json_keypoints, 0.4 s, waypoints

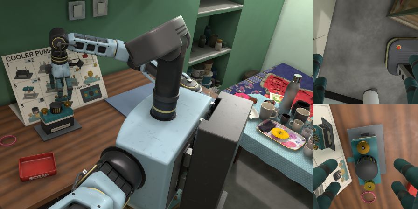R 563 -179 183, 6 -2 -100, -85 52 -6, 75, tips 19 -46 131, 19 46 131, -19 46 131, -19 -46 131. L 337 472 221, 0 0 -100, 0 -100 0, 112, tips 19 66 131, 19 -66 131, -19 -66 131, -19 66 131. Base. Camera -160 576 811, 32 -78 -55, -89 -44 11
{"right": {"points": [556.4, -176.8, 303.3, 603.8, -203.4, 186.2, 522.8, -154.2, 180.8], "thumb": [18.6, -45.6, 131.4], "index": [18.6, 45.6, 131.0], "middle": [-18.6, 46.0, 131.2], "ring": [-18.6, -46.0, 131.2]}, "left": {"points": [337.4, 471.8, 340.8, 337.3, 405.8, 220.9, 337.4, 537.5, 220.7], "thumb": [18.6, 66.1, 131.0], "index": [18.6, -66.1, 131.0], "middle": [-18.6, -66.1, 131.0], "ring": [-18.6, 66.1, 131.0]}, "base": [0.0, 0.0, 0.000]}

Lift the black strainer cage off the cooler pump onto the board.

{"right": {"points": [566.1, -161.3, 292.4, 609.9, -180.1, 172.6, 522.9, -142.8, 172.3], "thumb": [18.6, -45.8, 131.4], "index": [18.6, 45.8, 131.0], "middle": [-18.6, 46.1, 131.1], "ring": [-18.6, -46.1, 131.1]}, "left": {"points": [337.4, 472.0, 340.6, 337.4, 406.0, 220.7, 337.5, 537.7, 220.5]}, "base": [-0.1, 0.0, 0.000]}
